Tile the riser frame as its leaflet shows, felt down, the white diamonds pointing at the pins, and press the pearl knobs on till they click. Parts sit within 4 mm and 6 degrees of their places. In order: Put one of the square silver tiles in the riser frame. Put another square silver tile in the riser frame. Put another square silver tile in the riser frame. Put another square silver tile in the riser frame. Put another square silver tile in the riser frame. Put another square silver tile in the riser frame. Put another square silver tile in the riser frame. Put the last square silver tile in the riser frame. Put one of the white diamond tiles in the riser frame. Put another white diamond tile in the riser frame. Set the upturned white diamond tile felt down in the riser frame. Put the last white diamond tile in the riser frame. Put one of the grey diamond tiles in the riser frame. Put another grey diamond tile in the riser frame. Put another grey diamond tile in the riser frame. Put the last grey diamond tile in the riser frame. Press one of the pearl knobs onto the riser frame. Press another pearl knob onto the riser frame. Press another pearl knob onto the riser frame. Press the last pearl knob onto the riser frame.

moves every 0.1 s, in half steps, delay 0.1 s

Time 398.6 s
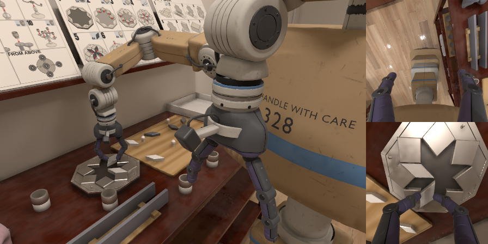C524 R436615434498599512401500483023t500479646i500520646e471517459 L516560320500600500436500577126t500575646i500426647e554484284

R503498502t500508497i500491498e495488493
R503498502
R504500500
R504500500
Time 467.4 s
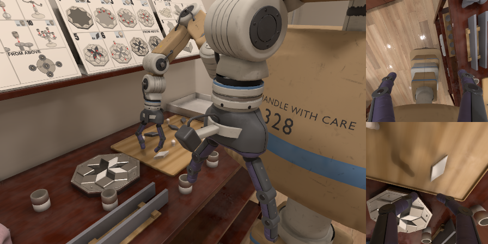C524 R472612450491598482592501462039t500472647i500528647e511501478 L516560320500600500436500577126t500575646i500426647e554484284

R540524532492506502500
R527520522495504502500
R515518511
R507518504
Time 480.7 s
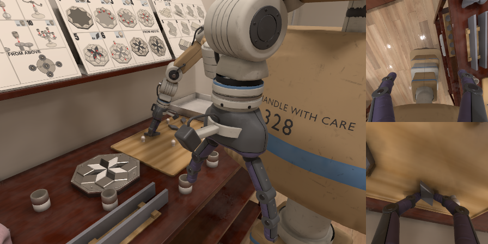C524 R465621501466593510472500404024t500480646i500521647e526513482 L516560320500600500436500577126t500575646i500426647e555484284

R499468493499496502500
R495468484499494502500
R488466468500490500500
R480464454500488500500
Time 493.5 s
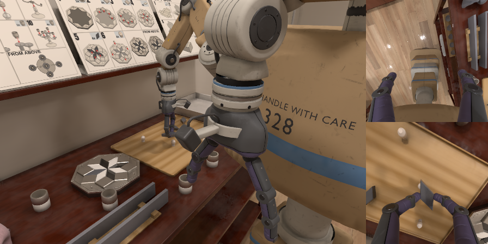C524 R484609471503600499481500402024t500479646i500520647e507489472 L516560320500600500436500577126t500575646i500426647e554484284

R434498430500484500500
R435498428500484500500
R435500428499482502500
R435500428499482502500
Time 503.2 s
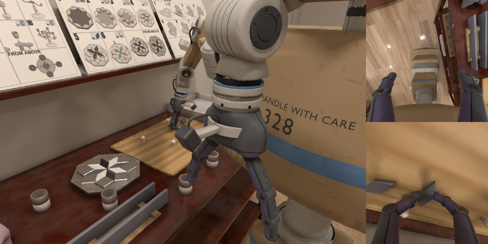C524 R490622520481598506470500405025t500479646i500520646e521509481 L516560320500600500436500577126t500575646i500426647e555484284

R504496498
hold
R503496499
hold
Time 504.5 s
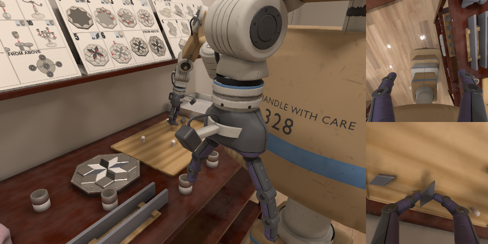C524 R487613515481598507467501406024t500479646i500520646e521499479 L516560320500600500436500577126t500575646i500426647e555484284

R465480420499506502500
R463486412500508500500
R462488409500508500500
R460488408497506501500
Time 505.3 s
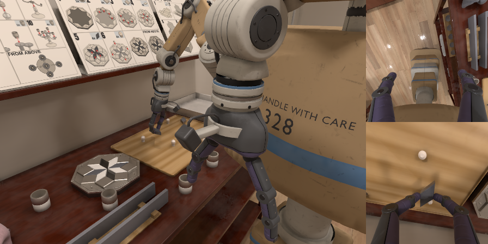C524 R470609478482598509458501409024t500479646i500520646e511491474 L516560320500600500436500577126t500575646i500426647e555484284

R459500410497506501500
R459498410497506501500
R459496410500508500500
R457496409500508500500
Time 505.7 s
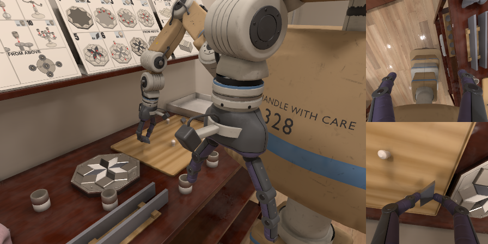C524 R461609462482598509454500411024t500479646i500520646e504494474 L516560320500600500436500577126t500575646i500426647e555484284

R459498410500506500500
R460500408500506500500
R460500408500508500500
R460498408500508500500
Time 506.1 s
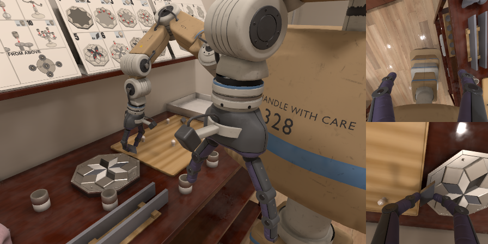C524 R451610440483598510449500414024t500479646i500520646e486505469 L516560320500600500436500577126t500575646i500426647e555484284

R460496408499508502500
R465498420
R475500442502504501500
R485500462502504501500
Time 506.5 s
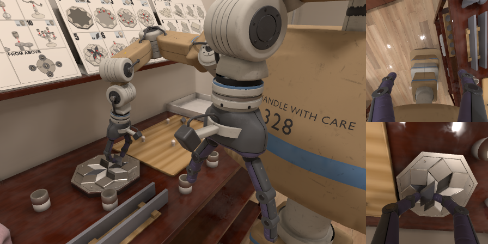C524 R444610426483598510446499416024t500479646i500520646e476517464 L516560320500600500436500577126t500575646i500426647e555484284

R487502467500504500500
R488504468500504500500e473532471
R488506468e472520468
R491508479e477502475
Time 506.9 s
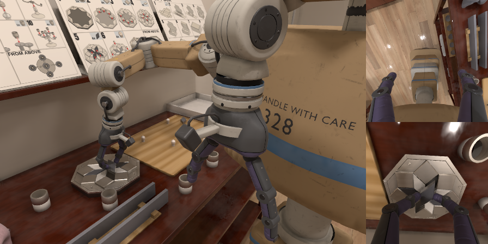C524 R440611418484598511443500418024t500479646i500520646e469526456 L516560320500600500436500577126t500575646i500426647e555484284

R499514490
R503514499
R506512501
R503506499
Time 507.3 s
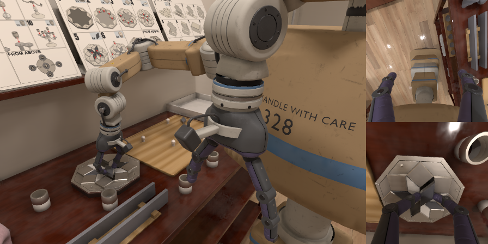C524 R440615417484598511443500418024t500479646i500520646e468526455 L516560320500600500436500577126t500575646i500426647e555484284

hold
hold
R504496500
hold
R503496499502502501500
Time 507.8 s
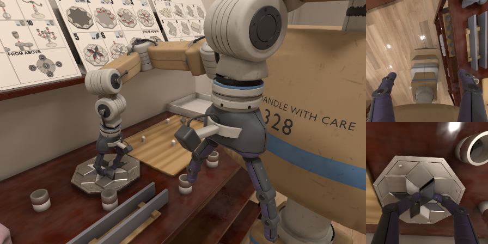C524 R440615416483598511443500418024t500479646i500520646e468527455 L516560320500600500436500577126t500575646i500426647e555484284

R503496499
R503496499500500500500
hold
hold
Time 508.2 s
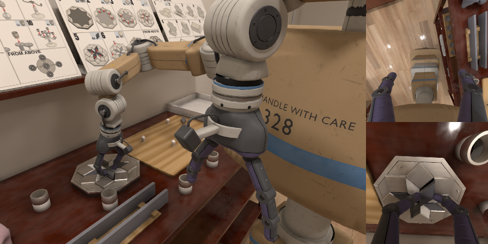C524 R440615416483598512443500418024t500479646i500520646e468527455 L516560320500600500436500577126t500575646i500426647e555484284

R503496502
Rt500508497i500492498
R506498501
R504500500
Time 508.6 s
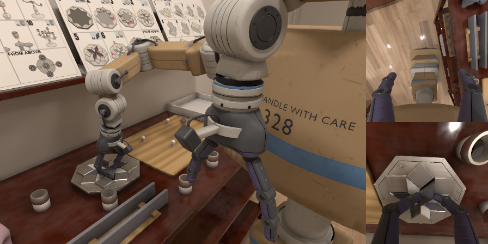C524 R440615417483598512443500418024t500479646i500520646e468527455 L516560320500600500436500577126t500575646i500426647e555484284

hold
hold
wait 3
R504498500
R504500500
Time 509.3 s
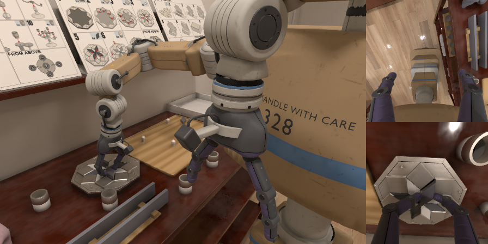C524 R440616417483598512443500418024t500480645i500520647e468527455 L516560320500600500436500577126t500575646i500426647e555484284

hold
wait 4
Rt500503499i500495499
Rt500499500i500499500
Rt500498500i500502500
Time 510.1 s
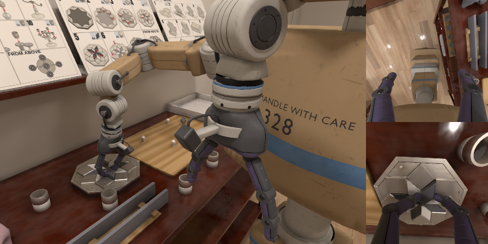C524 R440616417484598512443500418025t500479645i500521647e468527455 L516560320500600500436500577126t500575646i500426647e555484284

Rt500497500i500504500
hold
Rt500498500
Rt500498500
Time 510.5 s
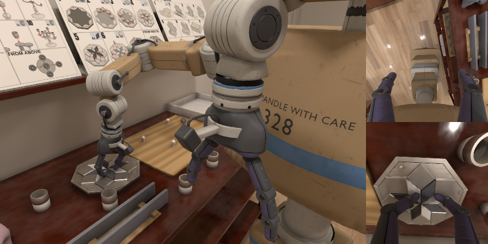C524 R440616417483598512443500418030t500476646i500524647e468527455 L516560320500600500436500577126t500575646i500426647e555484284

hold
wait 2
R504490500
R503484499
R503478499
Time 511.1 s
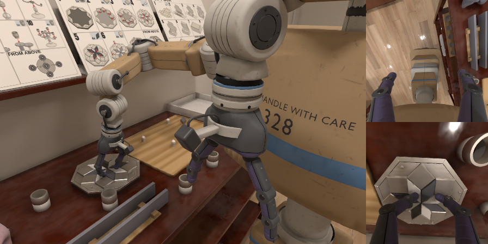C524 R440615417483598512443500418033t500475646i500525647e468526455 L516560320500600500436500577126t500575646i500426647e555484284

R504476500
R511480513502502501500
R518482529502506501500
R527484550502510501500
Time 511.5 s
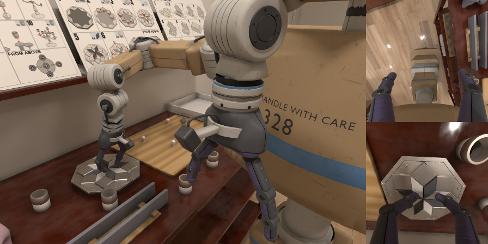C524 R441612419483598512442500418033t500475646i500525647e469525456 L516560320500600500436500577126t500575646i500426647e555484284

R534484565502512501500t500499500i500501499
R542488584502512501500
R549490597503512499500i500501500
R549492599503512499500
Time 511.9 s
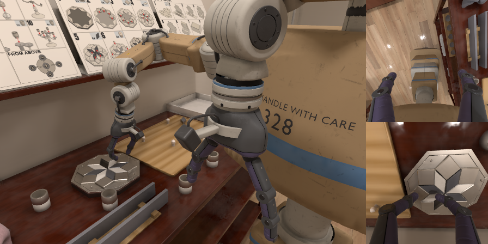C524 R448610434483597515435501424035t500474646i500525646e478519466 L516560320500600500436500577126t500575646i500426647e555484284

R549492597502514501500t500499500i500501500e584462546
R550494598502514501500
R552494599502512501500i500501500
R552494599502512501500
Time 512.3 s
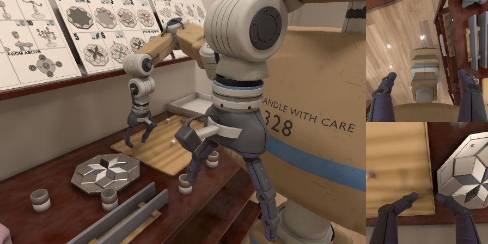C524 R460609457485597518428502431037t500473646i500526646e501508477 L516560320500600500436500577126t500575646i500426647e555484284

R549494597502512501500t500499500i500501500e585478521
R551496600503514502500
R554498604503514502500
R553498601502512501500
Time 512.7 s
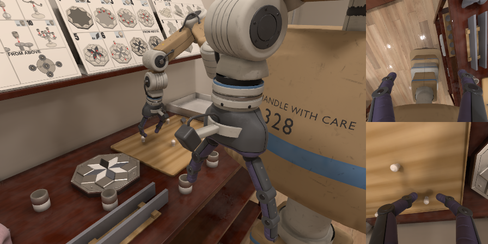C524 R469609475486597521422502437038t500472646i500527647e514505480 L516560320500600500436500577126t500575646i500426647e555484284

R549496599501512503500
R548496601502512504500e557504500
R551498605503512502500
R554500604503514502500e523492497
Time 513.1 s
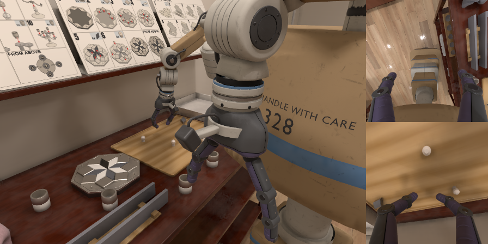C524 R480609500487596524416502445038t500472646i500527647e531504480 L516560320500600500436500577126t500575646i500426647e554484284

R551500600503514502500e498480495
R549498599505512503500
R549498597504512505500
R550502595502512504500
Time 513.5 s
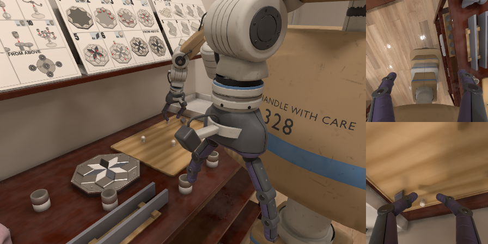C524 R490609521487595527412501453038t500472646i500527647e532503479 L516560320500600500436500577126t500575646i500426647e555484284

R550508595503512502500
R541518581505512503500
R534528565505512503500
R525530544503510502500
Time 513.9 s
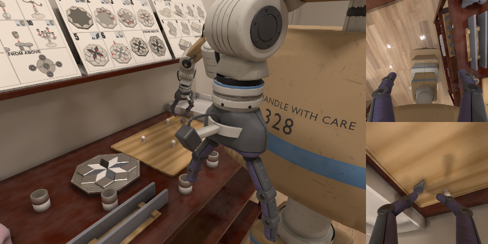C524 R498613537488595529408500460038t500472646i500527647e532508481 L516560320500600500436500577126t500575646i500426647e555484284

R515528527502508501500
R505524512502504501500
R501520503
R501516498
